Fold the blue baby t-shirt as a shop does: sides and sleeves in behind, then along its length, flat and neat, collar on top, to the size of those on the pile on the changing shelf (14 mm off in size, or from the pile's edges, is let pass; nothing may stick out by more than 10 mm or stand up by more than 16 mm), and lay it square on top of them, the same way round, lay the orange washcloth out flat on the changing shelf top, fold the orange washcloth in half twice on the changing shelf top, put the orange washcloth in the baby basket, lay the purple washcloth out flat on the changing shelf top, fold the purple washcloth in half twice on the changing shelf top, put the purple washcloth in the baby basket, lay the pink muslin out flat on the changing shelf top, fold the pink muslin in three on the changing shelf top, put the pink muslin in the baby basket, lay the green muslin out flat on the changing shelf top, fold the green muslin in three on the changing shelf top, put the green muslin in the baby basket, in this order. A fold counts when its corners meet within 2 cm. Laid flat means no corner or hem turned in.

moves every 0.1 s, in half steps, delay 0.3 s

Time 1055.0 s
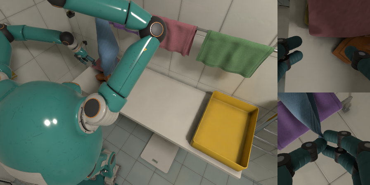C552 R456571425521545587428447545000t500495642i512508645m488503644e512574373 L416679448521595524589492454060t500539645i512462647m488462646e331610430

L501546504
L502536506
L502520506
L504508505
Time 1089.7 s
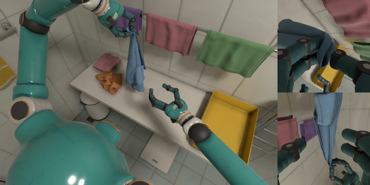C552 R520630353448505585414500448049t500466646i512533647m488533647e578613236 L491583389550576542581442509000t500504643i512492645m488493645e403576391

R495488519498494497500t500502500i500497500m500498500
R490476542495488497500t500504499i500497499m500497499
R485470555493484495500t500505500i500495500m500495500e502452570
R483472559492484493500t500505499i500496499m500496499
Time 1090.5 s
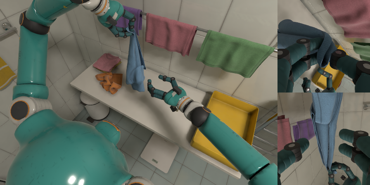C552 R517624365438511578422500438039t500472645i512528646m488528646e578600254 L491583389549576542581442509000t500504643i512492645m488493645e403576391

R471480566t500504500i500496500m500496500
R470480568t500503501i500496501m500496501
R479486545t500504501i500496501m500496501
R491494517i500495500m500496500
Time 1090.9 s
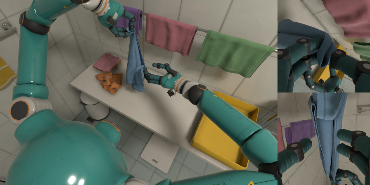C552 R512619377434515573426500433033t500475645i512525646m488525646e575594266 L491583389550576542581442509000t500504643i512492645m488493645e403576391

Rt500504499i500496499m500496499
Rt500501500i500498500m500498500
hold
hold
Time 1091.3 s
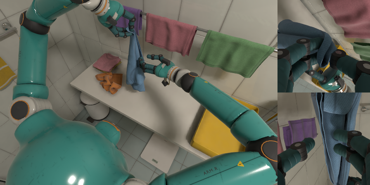C552 R508617387434515574426500433024t500479646i512520647m488521647e573593276 L491583389550576542581442509000t500504643i512492645m488493645e403576391

hold
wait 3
R487502510
R473504521m500499500
R470504526
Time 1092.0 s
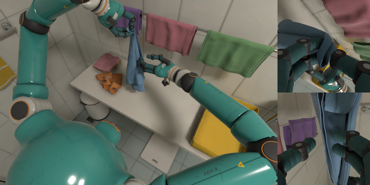C552 R508617386434515574425500433022t500480646i512519647m488519647e573593276 L492583389550576542581442509000t500504643i512492645m488493645e403576391

R477504523t500501500i500499500
R485504517
R492506512
R500504510t500504499i500496499m500497499
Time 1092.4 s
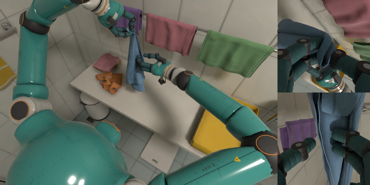C552 R504617390434515574425500433022t500480646i512519647m488519647e572594280 L491583389550576542581442509000t500504643i512492645m488493645e403576391

R505504509t500504500i500496500m500496500
R506506508t500503499i500497499m500497499
R508508507t500508497i500493498m500494498
R507508505t500500501i500499500m500499500
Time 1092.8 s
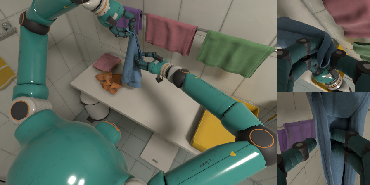C552 R502618393434515574425500433017t500483645i512517647m488517646e571596284 L492583389550576542581442509000t500504643i512492645m488493645e403576391

R505510503t500498501m500501501
R506510501t500501500i500499500m500499500
R506510501t500505498i500496499m500496499
R506512501t500504499i500497499m500497499
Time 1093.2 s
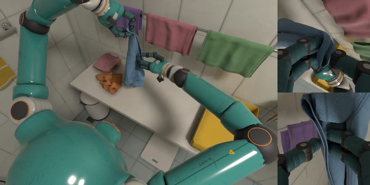C552 R503620395434515574425500433009t500487645i512512646m488513646e571597285 L492583389550576542581442509000t500504643i512492645m488493645e403576391

R506516501t500501500i500499500m500499500
R507516499t500499501
R506516498i500501501m500501501
R508518497t500499501
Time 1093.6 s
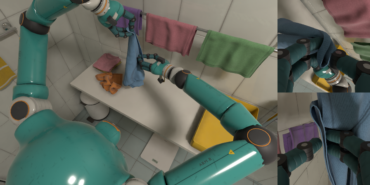C552 R505622395434515574425500433004t500490644i512510645m488511645e572599285 L492583389550576542581442509000t500504643i512492645m488493645e403576391

R508520497
R508520497t500496500i500503500m500502500
R506522498t500496500
R503514498
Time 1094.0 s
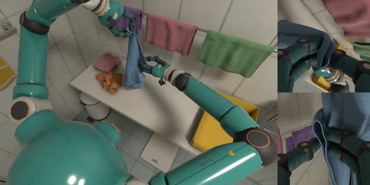C552 R506626394434515574425500433007t500488645i512511646m488512646e573602284 L491583389550576542581442509000t500504643i512492645m488493645e403576391

hold
hold
hold
hold
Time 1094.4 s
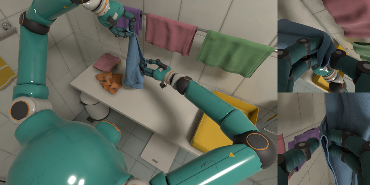C552 R507630394434515574425500433012t500484645i512514646m488514646e573604284 L492583389550576542581442509000t500504643i512492645m488493645e403576391

hold
hold
hold
hold
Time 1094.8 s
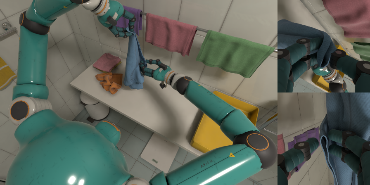C552 R507630394434515574425500433013t500484645i512514646m488514646e573604284 L492583389550576542581442509000t500504643i512492645m488493645e403576391

Rt500502500i500499500m500499500
Rt500506498i500495499m500496499
Rt500502499i500498499m500498499
Rt500506497i500495498m500495498
Rt500500501i500499500m500500501
Rt500505499i500496499m500496499
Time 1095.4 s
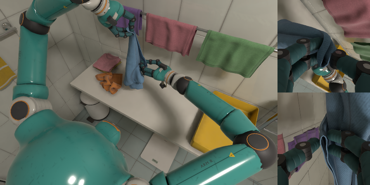C552 R507630394434515574425500433007t500488644i512511646m488512646e573604284 L492583389550576542581442509000t500504643i512492645m488493645e403576391

Rt500509496i500493497m500493497
Rt500511495i500492497m500491496
Ri500493498m500493498
Rt500507497
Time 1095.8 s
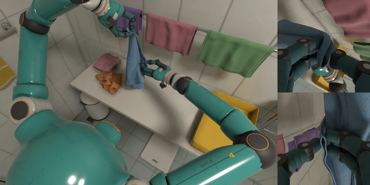C552 R507630394434515574425500433000t500493643i512507644m488508644e573604284 L492583389550576542581442509000t500504643i512492645m488493645e403576391

Rt500508497i500493498m500493498
Rt500509496i500493497
Rt500510496m500493497
Ri500492497m500492497
hold
Rt500510495
hold
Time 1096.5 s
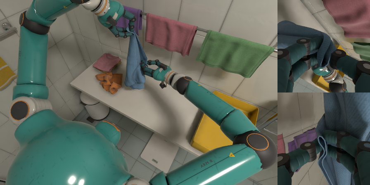C552 R507630394434515574425500433000t500494643i512506645m488506645e573604284 L492583389550576542581442509000t500504643i512492645m488493645e403576391

Rt500511495i500491496m500491496
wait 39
Re504514499
Re506524498
R501500502501500502500e506528498
R500496500e505526496
Re506528498
Re506526498
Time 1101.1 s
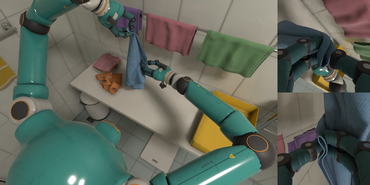C552 R507630394434515574425500433000t500494643i512506645m488506645e574607284 L492583389549576541581442509000t500504643i512492645m488493645e403576391

R500500500e504526499
Re503524498
Re502526499
R500500500e502530499
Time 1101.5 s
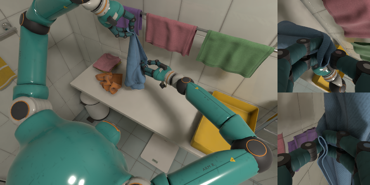C552 R507630394434515574426500433000t500494643i512506645m488506645e575613283 L492583389549576541581442509000t500504643i512492645m488493645e403576391

Re502530499
R500500500e500532500
Re500534500
R500498500501500502500e500538500
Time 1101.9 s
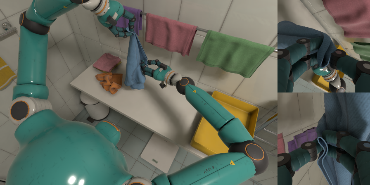C552 R507630394434515574426500433000t500494643i512506645m488506645e576618283 L491583389550576542581442509000t500504643i512492645m488493645e403576391

Re498544501
Re497548502
R502498499e492552503
Re489560506
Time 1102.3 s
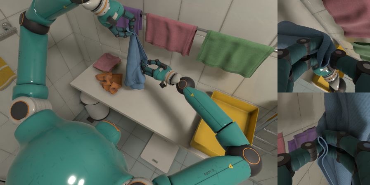C552 R507630394434515574425500433000t500494643i512506645m488506645e576625283 L492583389550576542581442509000t500504643i512492645m488493645e403576391

Re483564508
R500502500e479570512
R502496496e479562509 L499498498502504499500
R510494484496506501500e494532492 L493498498507512502500
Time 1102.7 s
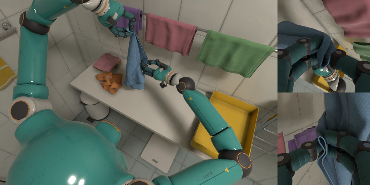C552 R507629394434515574425500433000t500494643i512506645m488506645e574636284 L492583389550576542581442509000t500504643i512492645m488493645e403576391

R517484473491512502500e513490474 L489494496512518503500
R519482469488514502500 L488494492515522503500
R519484469488512502500 L489498493515522506500
R518484471488512502500 L489500496515522506500
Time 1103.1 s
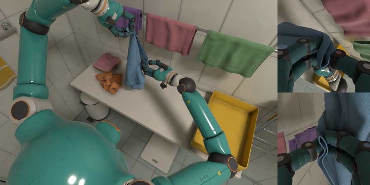C552 R509629392436517575423498436000t500494643i512506645m488506645e572646283 L491583389551575541582443503000t500504643i512492645m488493645e401577391

R518482471487512500500 L489498496514524504500
R518482471487512500500 L489500493514524504500
R518480471488514502500 L489502493514522504500
R516480469488514502500 L491504495514522504500
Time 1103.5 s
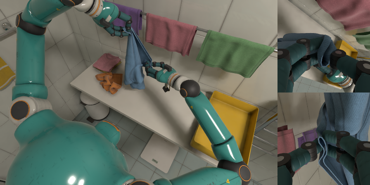C552 R513625385444522580417492444000t500494643i512506645m488506645e577638276 L488582387556572541582446482000t500504643i512492645m488493645e397578392

R516480469488512502500 L491504495514522504500
R516482472488512502500 L492506493515522506500
R516482472488514502500 L493506495515522503500
R515482470487514500500 L493506495515522503500
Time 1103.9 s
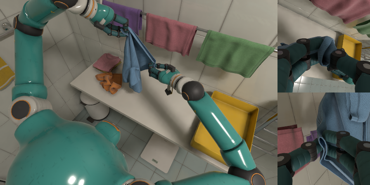C552 R517621379453529583412487454000t500494643i512506645m488506645e579631269 L486582386560570538579451463000t500504643i512492645m488493645e393580393

R513482472487512500500 L493510495514522504500
R513482472488512502500 L494512492514522504500
R513482472488514502500 L495514494514522504500
R512482473487514500500 L495514494515524506500
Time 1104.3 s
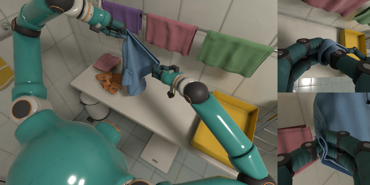C552 R520618373460535585408483464000t500494643i512506645m488506645e580626265 L485584385564568536574458448000t500504643i512492645m488493645e390582393

R512484473489512499500 L495516494515524506500
R512484473490512500500 L497518492514522504500
R510484474488514502500 L498518494514522504500
R509484473488514502500 L497520492515522503500
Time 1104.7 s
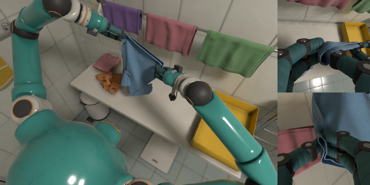C552 R524613366469543585405479476000t500494643i512506645m488506645e581618260 L484587383568566532564468430000t500504643i512492645m488493645e385586394

R509484473488514502500 L499522493515522503500
R507484474487512500500 L501522492514522504500
R508484475487512500500 L501522492514522504500
R508484475488514502500 L499524493514522504500
